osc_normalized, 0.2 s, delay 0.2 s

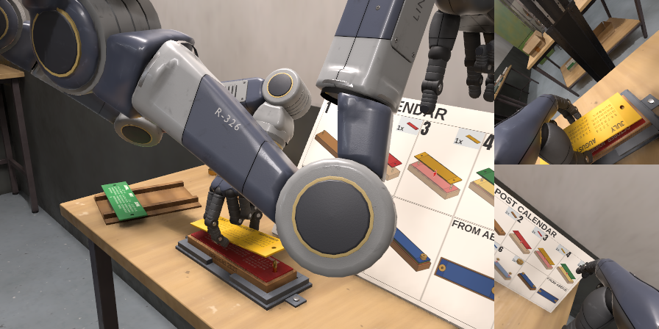R 411 -427 323, 0 0 -100, 100 0 0, 96, tips 15 -12 123, 24 105 124, 6 106 125, -10 40 66, -22 39 60. L 320 -131 68, 0 -9 -100, 100 1 0, 53, tips 15 -11 125, 23 -79 125, 6 -80 125, -10 -41 62, -22 -40 56. Base. Camera -132 -714 441, 60 73 -33, 77 -63 -1

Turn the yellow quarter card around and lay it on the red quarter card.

[0.000, 0.000, 0.000, 0.000, 0.000, 0.000, -1.00, 0.000, 0.000, 0.000, 0.000, 0.000, 0.000, 0.000, 0.000, 0.000, 0.000, 0.000, 0.000, 0.000, 0.000, 0.000, -0.001, 0.001, -0.010, 0.002, 0.001, -0.007, 0.20, 0.000, 0.000, 0.000, 0.000, 0.000, 0.000, 0.000, 0.000, 0.000, 0.000, 0.000, 0.000, 0.000, 0.000, 0.000, 0.000, 0.000, 0.000]
